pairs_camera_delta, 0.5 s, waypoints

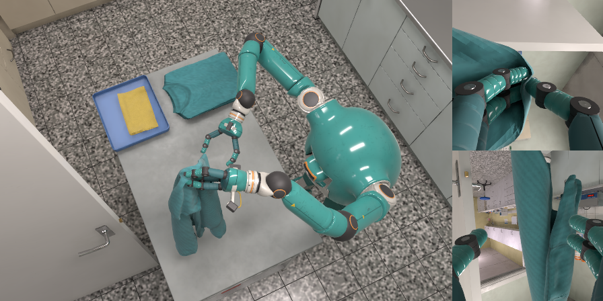R -34 20 1567, -45 89 -1, 88 44 -20, 90, tips 0 -54 146, 12 53 147, -12 53 147. L -95 64 1085, -98 -11 -13, 17 -39 -91, 0, tips 0 4 142, 12 -7 145, -12 -8 145. Base. Camera 1794, -1 -40 -92

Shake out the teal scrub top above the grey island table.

R: position x=+0 y=+0 z=+0 grip=+1 thumb thumb_x=+0 thumb_y=+0 thumb_z=+0 index index_x=+0 index_y=+0 index_z=+0 middle middle_x=+0 middle_y=+0 middle_z=+0 | L: position x=+0 y=+0 z=+0 thumb thumb_x=+0 thumb_y=-15 thumb_z=-8 index index_x=+0 index_y=+14 index_z=-6 middle middle_x=+0 middle_y=+14 middle_z=-6 | base forward=+0 left=+0 turn_left=+0.0
